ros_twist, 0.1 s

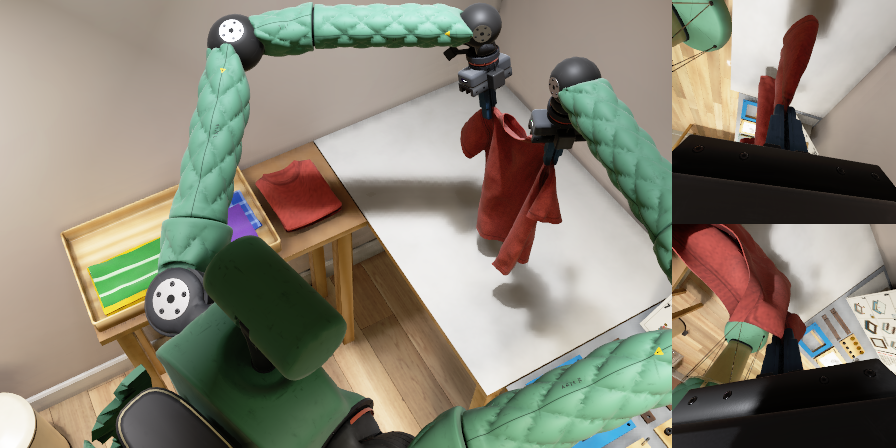R 771 -97 507, 0 0 -100, 67 -74 0, 3. L 842 92 457, -7 -32 -95, 97 -22 0, 3. Base. Camera -186 -426 1620, 41 40 -82, 67 -75 -4

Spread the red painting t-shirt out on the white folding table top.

right_twist: {linear: {x: -0.028, y: -0.010, z: -0.029}, angular: {x: 0.08, y: 0.03, z: 0.51}}
right_gripper: {position: 0.004}
left_twist: {linear: {x: -0.015, y: 0.014, z: 0.034}, angular: {x: 0.27, y: -0.14, z: -0.21}}
left_gripper: {position: 0.001}
cmd_vel: {linear: {x: 0.000, y: 0.000}, angular: {z: 0.00}}
